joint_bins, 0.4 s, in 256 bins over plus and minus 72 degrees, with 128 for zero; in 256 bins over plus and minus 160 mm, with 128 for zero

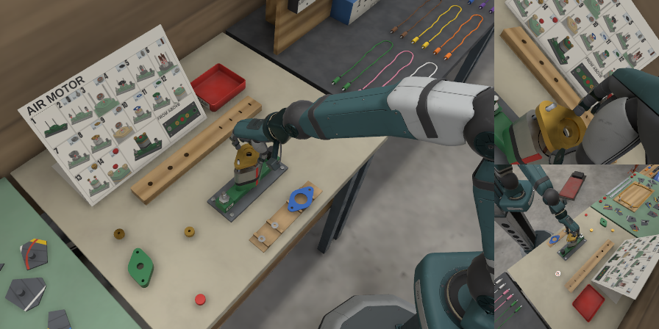R joints 42 20 111 8 -7, 489 -371 151, 0 -9 -100, 80 -60 6, 34, tips 15 13 125, 15 79 126, 7 45 63. Torso joints 630. Base. Camera 514 238 964, -2 -58 -82, -100 3 0

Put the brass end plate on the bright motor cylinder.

128 133 126 129 130 50 128 128 128 128 128 128 128 128 128 128 128 128 128
